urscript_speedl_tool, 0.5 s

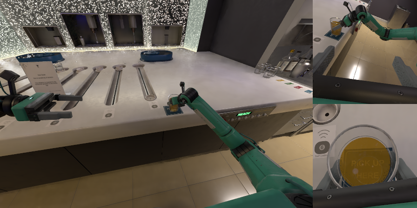R 131 459 608, -22 71 67, 95 0 32, 83. L -296 234 291, 94 22 27, 31 -14 -94, 110. Head -11 38. Camera 531, 0 62 79, 100 0 0

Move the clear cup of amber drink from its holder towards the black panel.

speedl(in_tool([-0.005, 0.001, 0.003, 0.00, 0.00, 0.00]), a=5) # right
rq_move(76) # right
speedl(in_tool([0.000, 0.000, 0.000, 0.00, 0.00, 0.00]), a=5) # left
rq_move(0) # left
set_head([0.00, 0.00])
